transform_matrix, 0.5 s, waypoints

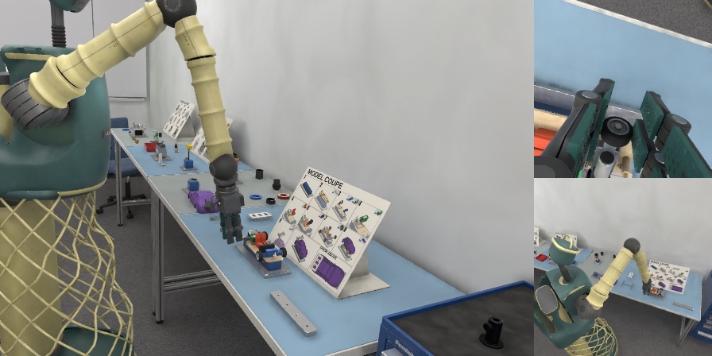R 682 -190 920, 14 7 -99, -48 88 0, 29. Base. Camera 832 -1500 1472, -4 96 -26, 100 5 6
matrix: -0.868 -0.475 0.142 0.682 -0.469 0.880 0.073 -0.190 -0.160 -0.003 -0.987 0.920; gripper: 0.029
base: 0.000 0.000 0.000

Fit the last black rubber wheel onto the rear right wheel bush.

matrix: -0.869 -0.474 0.143 0.683 -0.469 0.880 0.074 -0.190 -0.161 -0.002 -0.987 0.911; gripper: 0.020
